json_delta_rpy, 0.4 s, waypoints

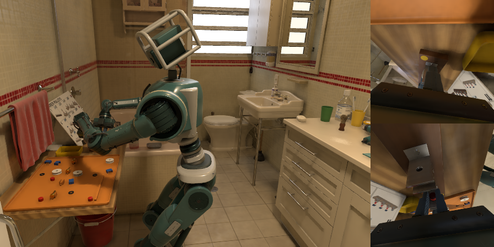R 469 -291 50, 5 55 -83, -100 9 0, 17. L 478 -227 50, -5 -56 -82, 100 -8 0, 0. Base. Camera -60 1086 590, 3 -95 -30, -100 -3 2

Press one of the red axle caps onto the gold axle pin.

{"right": {"position": {"x": 1.5, "y": 22.3, "z": 0.0}, "rotation": {"roll": 0.8, "pitch": -0.2, "yaw": 0.3}, "grip": 0.07}, "left": {"position": {"x": -1.1, "y": 6.0, "z": 3.6}, "rotation": {"roll": -0.6, "pitch": 0.0, "yaw": -0.2}}}
